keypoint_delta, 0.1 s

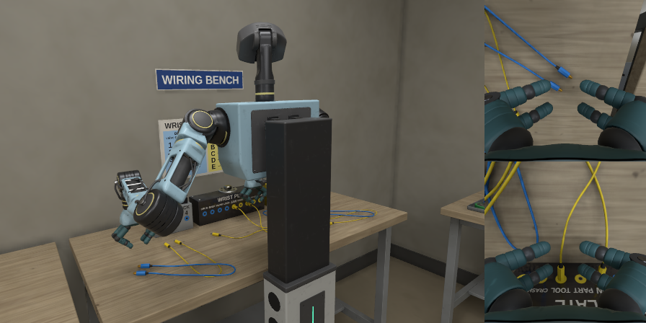R 44 499 1511, 4 100 -6, -82 0 -58, 34, tips 19 -25 110, 19 25 110, -19 25 110, -19 -25 110. L -360 471 1009, 5 100 -7, -83 0 -56, 34, tips 19 25 110, 19 -25 110, -19 -25 110, -19 25 109. Base. Camera 574, -1 19 98, 100 3 0

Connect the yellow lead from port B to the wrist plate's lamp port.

R471493434501501509504500490t500500501i500500500m500500500r500500500 L501500500503499502495499497t500500501i500500500m500500500r500500500 B500500500
